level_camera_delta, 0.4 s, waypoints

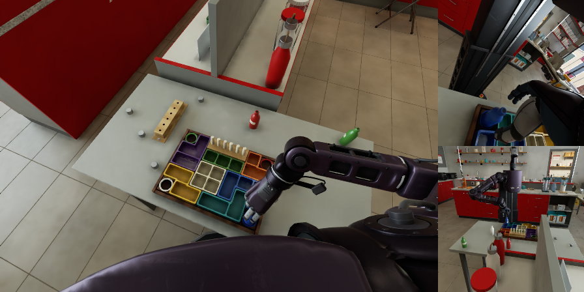R 108 558 114, 0 100 -1, -73 -1 -68, 56, tips 13 5 105, 20 74 106, 5 74 105, -8 34 56, -18 33 50. Base. Camera 700, 0 88 48, 100 0 0

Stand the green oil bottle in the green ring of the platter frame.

R581495558500564500501t500500500i500500500m500500500r500500500l500500500 B500501500
